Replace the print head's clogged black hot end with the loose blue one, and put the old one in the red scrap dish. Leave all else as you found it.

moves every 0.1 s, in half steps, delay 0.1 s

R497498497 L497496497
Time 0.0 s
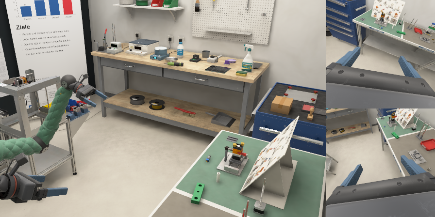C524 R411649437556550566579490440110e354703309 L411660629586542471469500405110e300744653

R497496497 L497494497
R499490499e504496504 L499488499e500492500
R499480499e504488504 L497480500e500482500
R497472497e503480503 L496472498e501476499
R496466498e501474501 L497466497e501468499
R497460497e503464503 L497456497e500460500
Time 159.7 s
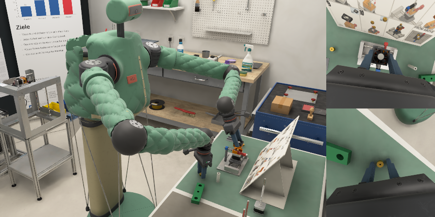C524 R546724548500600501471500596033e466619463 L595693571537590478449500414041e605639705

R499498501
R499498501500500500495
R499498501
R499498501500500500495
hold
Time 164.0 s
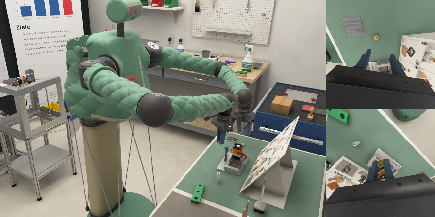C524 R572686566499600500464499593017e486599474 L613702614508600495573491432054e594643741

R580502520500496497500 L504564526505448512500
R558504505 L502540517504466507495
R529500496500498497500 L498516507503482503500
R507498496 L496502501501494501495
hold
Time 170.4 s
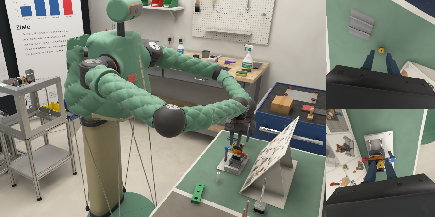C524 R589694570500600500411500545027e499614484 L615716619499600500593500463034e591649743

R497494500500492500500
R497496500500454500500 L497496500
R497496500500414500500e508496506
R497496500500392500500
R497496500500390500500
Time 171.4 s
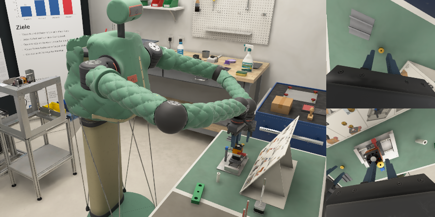C524 R589694570500600500446500416027e500611484 L615715619499600500593500463034e591650743

R497496500500388500500 Le502502490
R497496500500388500500e511498509
R494502500500390500500
R499492499500388500500
R496498498500388500500
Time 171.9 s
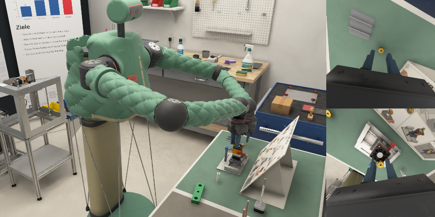C524 R589693570500600500546500411027e500609484 L615715619499600500593500463034e591649743

R497498500500390500500e509500508
R497498500500390500500 Le502504490
R497496500500386500500
R497494500501390499500
R494502500501390501500
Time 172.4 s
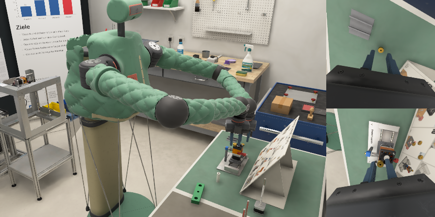C524 R589693570500600500600500495027e501606485 L615715619499600500593500463034e591649743

R497496500500390500500
R497496500500388500500
R497496500500390500500
R497496500500388500500
R497496500500386500500e509500508
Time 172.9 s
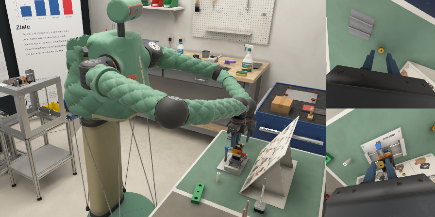C524 R589693570500600500555500583027e500606485 L615716619499600500593500463034e591649743

R497498500500388500500
R497496500500388500495
R497496500500390500500
R497498497500396500500e508504506
R496498498500434500495
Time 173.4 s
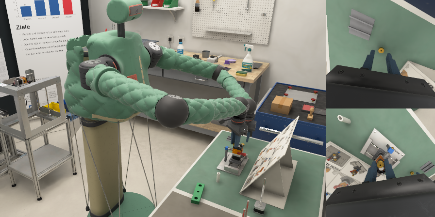C524 R589693570500600500457500590022e501605485 L615716619499600500593500463034e591649743

R497496500
R497496500500498500495
hold
R497496500500500500495
R497496500500500500504
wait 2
R497496500501546499500
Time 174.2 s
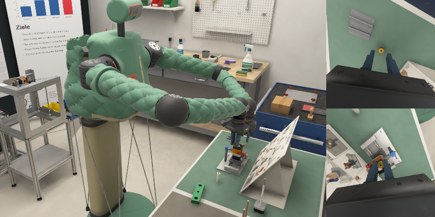C524 R589694570500600500440500580017e501605485 L615716619499600500593500463034e591649743

R497496500501590499500
R497496500500608500500e508508506
R497496500500612500500
R497496500500612500500
R497496500500612500500
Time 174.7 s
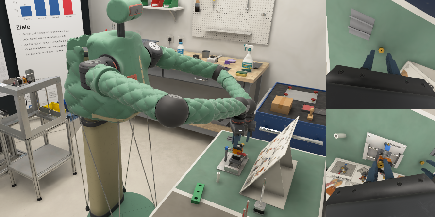C524 R589694570500600500510500599017e501605485 L615716619499600500593500463034e591649743

R496496498500612500500e509508508
R496496498500610500500
R497496500500612500500
R497496500500610500500
R497496500500612500500
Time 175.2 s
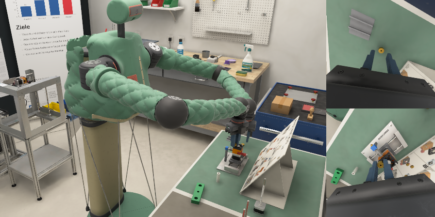C524 R589694570500600500591500541017e500606485 L615716619499600500593500463034e591650743

R496496498500614500500
R496496498500610500500e507508507
R496496498499614501500 Le502502490
R497496500499612501500e511508509
R497498500500612500500
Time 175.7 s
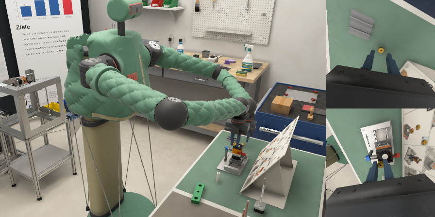C524 R589693570500600500582500442017e500608484 L615715619500600500593500463034e591648743

R497496500500610500500
R497496500500610500500
R496496498499614499500
R496496498500612500500e504512504
R496496498500612500500
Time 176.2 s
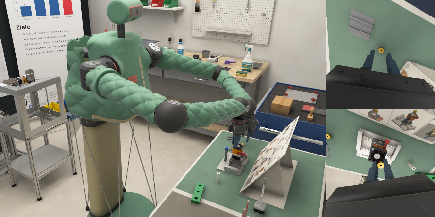C524 R589694570500600500491500400017e500610484 L615716619499600500593500463034e592650743

R497496500499612501500
R496496501499612501500e511512509
R497496500500610500500
R497496500500612500500
R497496500500612500500
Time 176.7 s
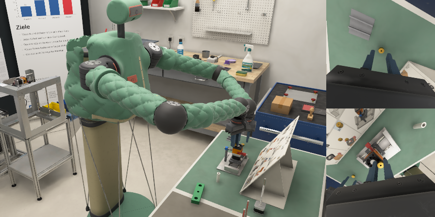C524 R589694570500600500410500457017e499611484 L615716619499600500593501463034e591650743

R497496500500610500500
R496496498500602500510e505512506
R497496500500564500500
R497496500500524500500
R496498501500504500500
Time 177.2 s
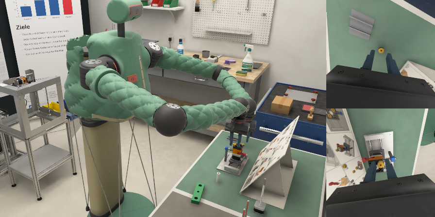C524 R589693570500600500410500544027e499613484 L615715619500600500593500463034e591649743

R497496500500492500500
R497496500500454500500
R496498498500414500500
R496498498500392500500
R497496500501390499500e511494509
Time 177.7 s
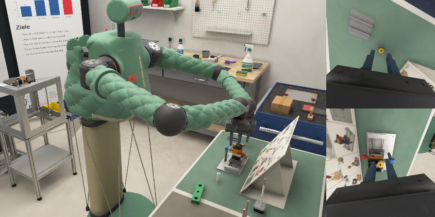C524 R589694570499600500401499514027e499613484 L615716619499600500593500463034e591649743

R497496500501388499500
R497498500500390500500
R497498500500390500500
R499496499501386499500
R497496500501386499500e509496508
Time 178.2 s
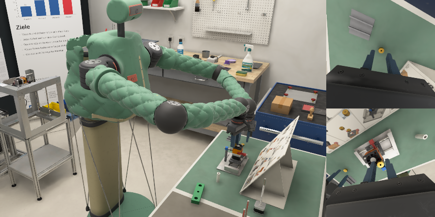C524 R589694570499600500437499422027e500611484 L615716619499600500593500463034e591649743

R497498500500388500500 Le502506490
R497496500500388500500
R497494500501388499500
R494500500501386499500
R497496500500388500500
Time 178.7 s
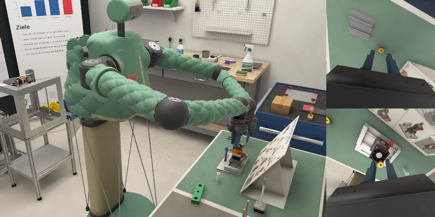C524 R589694570499600500536500407027e500608485 L615716619499600500593501463034e591649743

R499498499500390500500
R497498500501388499500
R497496500501388499500
R497496500500386500500e511498509
R497498500500390500500
